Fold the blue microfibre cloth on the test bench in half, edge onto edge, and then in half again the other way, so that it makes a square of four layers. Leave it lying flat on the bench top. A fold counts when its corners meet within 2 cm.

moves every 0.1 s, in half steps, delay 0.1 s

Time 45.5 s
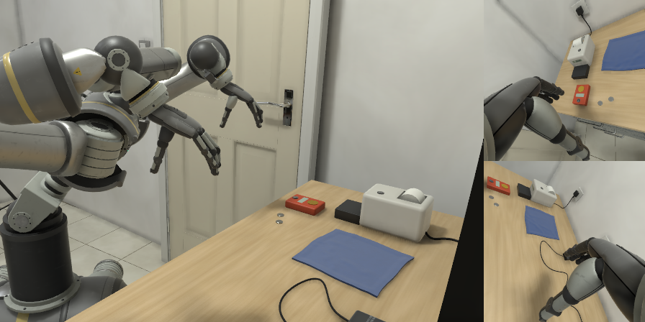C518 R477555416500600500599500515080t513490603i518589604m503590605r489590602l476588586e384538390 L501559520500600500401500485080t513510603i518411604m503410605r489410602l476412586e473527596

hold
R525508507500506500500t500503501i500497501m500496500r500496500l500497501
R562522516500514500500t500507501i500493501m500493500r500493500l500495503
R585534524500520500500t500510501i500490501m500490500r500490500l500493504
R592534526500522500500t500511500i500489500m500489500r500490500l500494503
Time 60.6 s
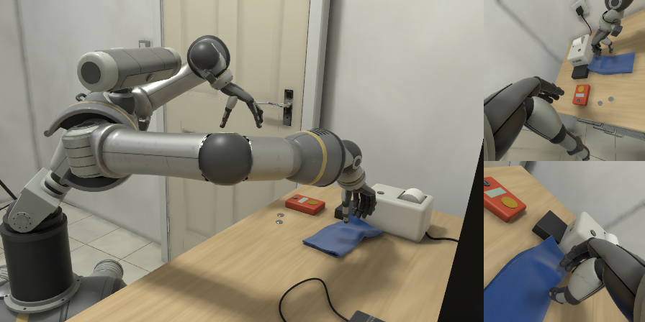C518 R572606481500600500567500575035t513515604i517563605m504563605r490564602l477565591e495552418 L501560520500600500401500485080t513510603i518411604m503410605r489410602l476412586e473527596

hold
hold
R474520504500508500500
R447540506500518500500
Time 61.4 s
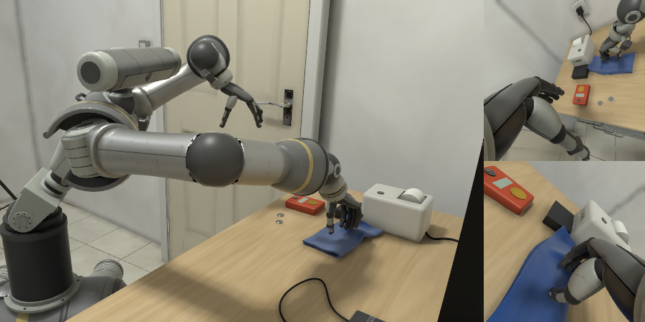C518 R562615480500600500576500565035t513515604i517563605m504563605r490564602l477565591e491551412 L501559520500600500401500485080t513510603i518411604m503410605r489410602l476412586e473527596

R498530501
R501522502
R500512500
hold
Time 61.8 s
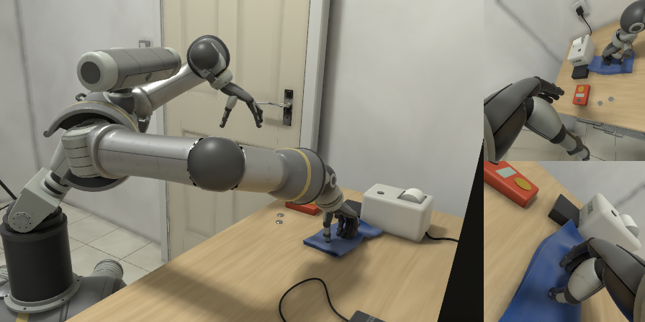C518 R562620481500600500576500565035t512515604i517563605m504563605r490564602l477565591e491553413 L501559520500600500401500485080t513510603i518411604m503410605r489410602l476412586e473527596

hold
Ri501501500
R497506499
R491508492
R483508486i500501501m500501501
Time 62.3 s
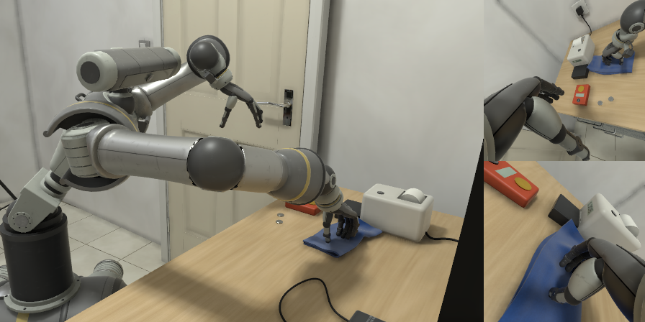C518 R561620481500600500576500565035t512515604i518563605m504563605r490564602l477565591e491553412 L501559520500600500401500485080t513510603i518411604m503410605r489410602l476412586e473527596

R480506483
R483506484
R491508490t501498501i500498500
hold
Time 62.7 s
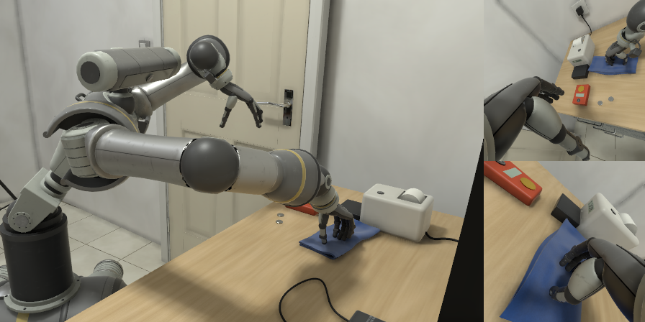C518 R558620478501600500576499565035t512517604i518565606m504564606r490564602l477565591e489552409 L501559520500600500401500485080t513510603i518411604m503410605r489410602l476412586e473527596

R497508497m499499500
hold
R496508495t500497500i500498499m499498499
R492508482
R487508464m500499500
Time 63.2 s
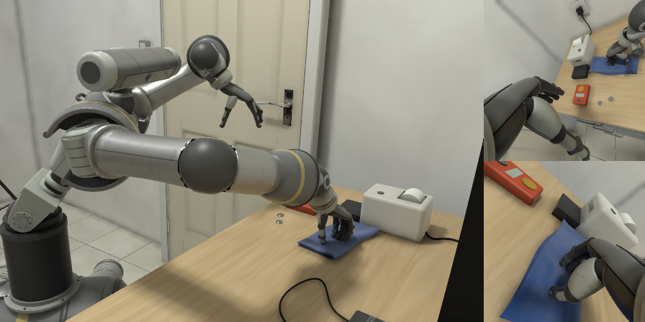C518 R558620478501600500576499565034t513517605i517564606m503564605r490564602l477565591e488552409 L501559520500600500401500485080t513510603i518411604m503410605r489410602l476412586e473527596

R484508457t500497500
R486508456t500497500i501499500
R487508458
R486508461
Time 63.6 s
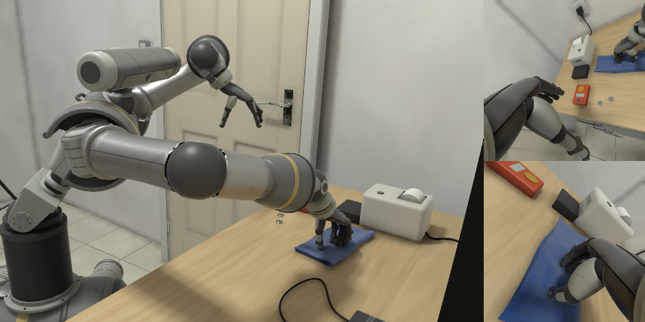C518 R555620470501600500576499565034t513516604i518563605m503563605r490564602l477565591e484553403 L501559520500600500401500485080t513510603i518411604m503410605r489410602l476412586e473527596

R487508464
R489502472
R495476483t499498500
R503446495e492488494
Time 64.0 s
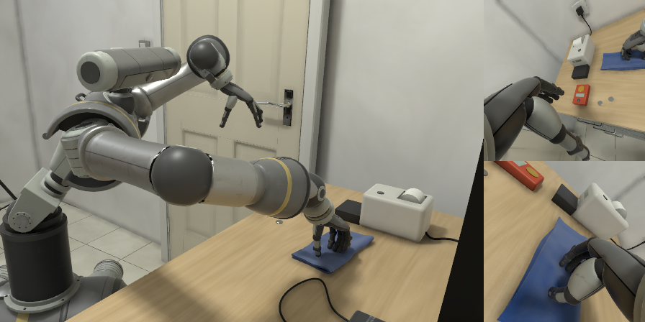C518 R552620463500600500576499565035t513515604i518563605m503563605r490564602l477565591e479553398 L501559520500600500401500485080t513510603i518411604m503410605r489410602l476412586e473527596

R519438515t499500500i499500501e507486508
R536454528t500501500i499501500
R550472541t500502500
R556484545
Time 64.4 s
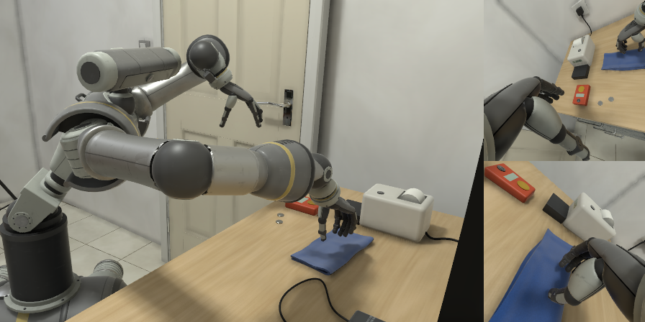C518 R556609465500600500576500565036t512514604i518563606m503563605r490564602l477565591e481550400 L501559520500600500401500485080t513510603i518411604m503410605r489410602l476412586e473527596

R554490546
R554490544
R548492539
R539494532
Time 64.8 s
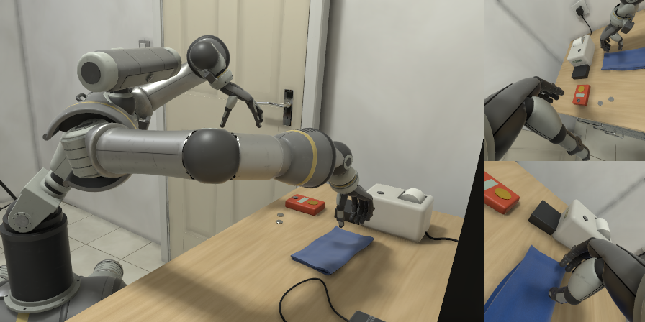C518 R569606475500600500576500565035t513515604i517563605m503563605r490564602l477565591e491549413 L501559520500600500401500485080t513510603i518411604m503410605r489410602l476412586e473527596

R522498518
hold
hold
hold
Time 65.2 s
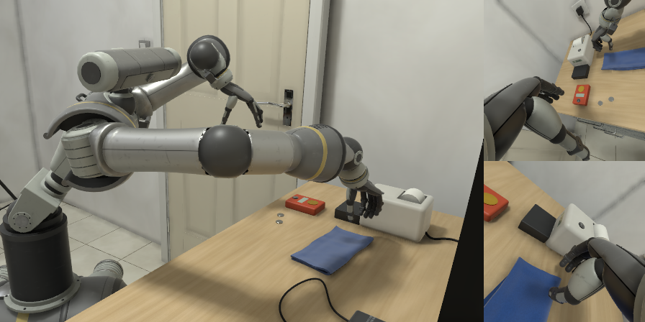C518 R574605480500600500576500565035t513515604i517563605m503563605r490564602l477565591e495549419 L501559520500600500401500485080t513510603i518411604m503410605r489410602l476412586e473527596

R487532504500490500500
R476562510500482500500
R480566508500484500500
R489552504500492500500
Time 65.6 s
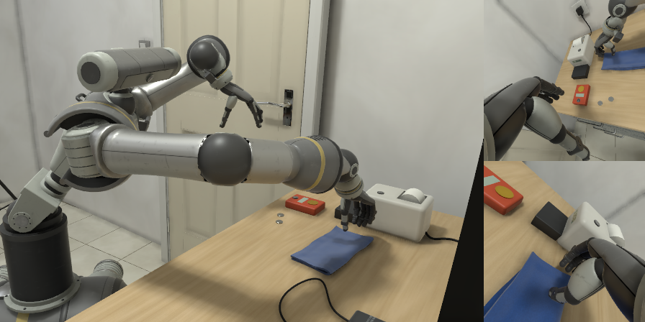C518 R571614481500600500571500571035t513515604i517563605m503563605r490564602l477565591e495552418 L501559520500600500401500485080t513510603i518411604m503410605r489410602l476412586e473527596

R494538502500496500500
R498528501
R500516500
Rm501501500
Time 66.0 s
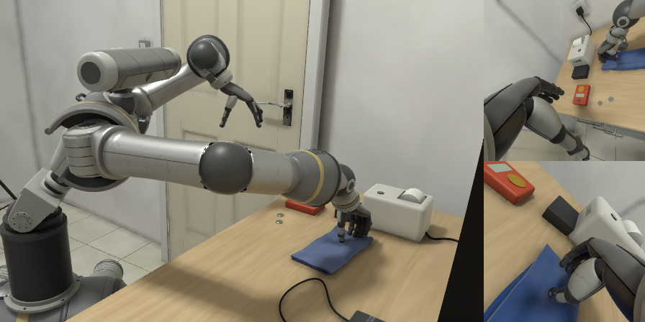C518 R570620482501600500568500573034t513515604i517562605m503562605r490564602l477565591e495556418 L501559520500600500401500485080t513510603i518411604m503410605r489410602l476412586e473527596

hold
Ri501501501
Rt500502500i500500501m500500501r500498500l500497500
R498512501t500505500i500496501m500496501r500495500l500494500
R498514501i500495500
Rt500505500i500494500m500495500r500495500l500494500
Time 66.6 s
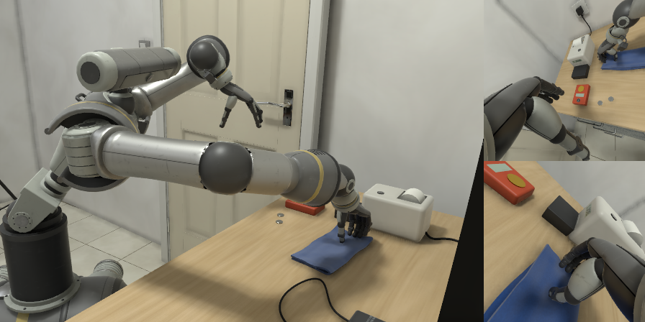C518 R570620482501600500569499573032t512516604i517561606m503561605r490561602l477562591e495556418 L501559520500600500401500485080t513510603i518411604m503410605r489410602l476412586e473527596

Rt500505500i500493500m500495500r500495500l500495500
Rt500505500m500495500r500495500l500495500
R499516496t500505500i500493499m500495500r500495500l500495500
R499516496t501506500i500492499m500495500r500495500l500495500
